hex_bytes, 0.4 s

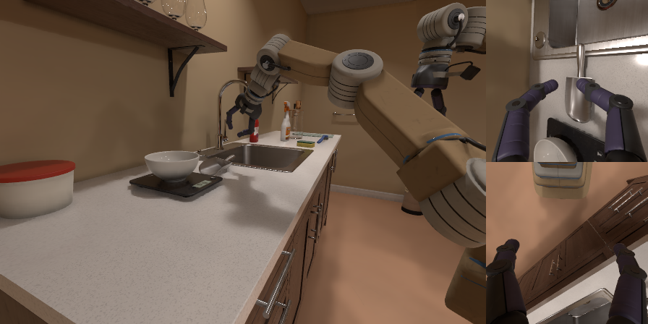R 443 42 584, 0 100 0, -94 0 -34, 126, tips 0 -74 146, 0 74 147. L -24 78 822, -36 71 60, 76 60 -25, 24, tips 0 21 146, 0 -20 147. Camera 1137, 1 23 97, 100 -3 0

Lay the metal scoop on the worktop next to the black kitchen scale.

7FE8048028008008000008008008008008008008097DF7A3800800800CCE8008008008007F17FF
